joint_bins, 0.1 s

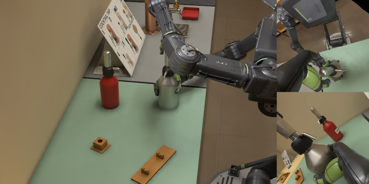R joints 34 28 -60 109 -145 17 -86, 440 104 89, -12 98 -14, 99 12 1, 66, tips 16 6 124, 21 87 125, 4 87 125, -13 88 121, -27 95 107. L joints 109 23 -83 79 125 -107 -85, 439 88 267, 26 15 -95, 83 47 30, 44, tips 14 -16 124, 24 -75 125, 6 -75 124, -10 -41 58, -22 -41 53. Torso joints 354. Base. Camera 25 1679 1226, 27 -77 -57, -95 -31 -2

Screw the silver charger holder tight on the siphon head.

128 128 128 128 128 128 128 135 128 128 128 128 128 128 128 128 128 128 128 128 128 128 128 128 129 128 129 128 131 137 116 128 128 128 128 128 128 128 128 128 128 128 128 128 128 128 128 128 128 128
